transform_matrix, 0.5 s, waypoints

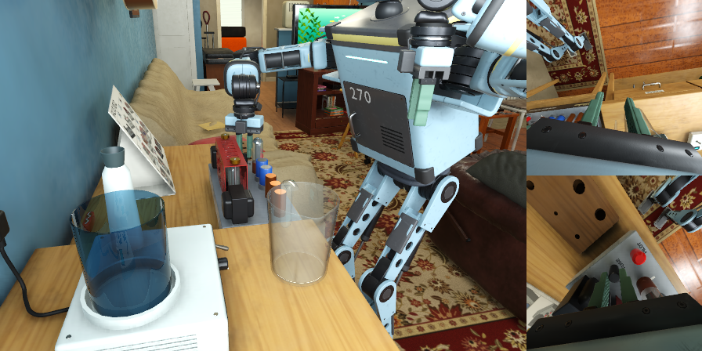R 443 -177 98, 0 0 -100, -77 64 0, 19. L 331 362 333, 0 0 -100, 57 82 0, 38. Base. Camera 869 819 496, -41 -82 -40, -90 44 1
right matrix: -0.636 -0.772 -0.001 0.443 -0.772 0.636 -0.003 -0.177 0.003 -0.001 -1.000 0.098; gripper: 0.019
left matrix: -0.820 0.573 0.000 0.331 0.573 0.820 0.004 0.362 0.002 0.003 -1.000 0.333; gripper: 0.038
base: 0.000 0.000 0.000

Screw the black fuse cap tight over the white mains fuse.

right matrix: -0.980 0.197 0.000 0.444 0.197 0.980 0.003 -0.176 0.001 0.003 -1.000 0.098; gripper: 0.013
left matrix: -0.821 0.570 -0.002 0.331 0.570 0.821 0.006 0.362 0.005 0.003 -1.000 0.333
